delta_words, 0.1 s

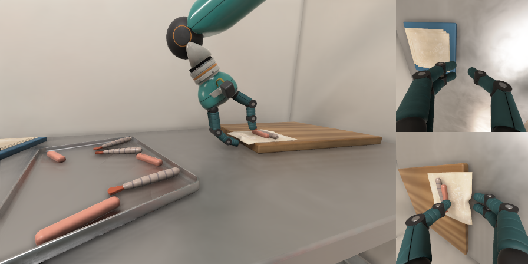R 105 77 366, 56 82 12, -80 57 -18, 42, tips 0 -30 145, 12 29 147, -12 29 147. L -430 22 188, -8 97 23, 29 24 -93, 21, tips 0 20 145, 12 -18 147, -12 -18 147. Base. Head -18 12. Camera 960, 0 21 98, 100 0 0

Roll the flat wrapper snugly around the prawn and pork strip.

R right 4 away 1 close 1t500500500i500500500m500500500 Lt500500500i500500500m500500500 B500500500
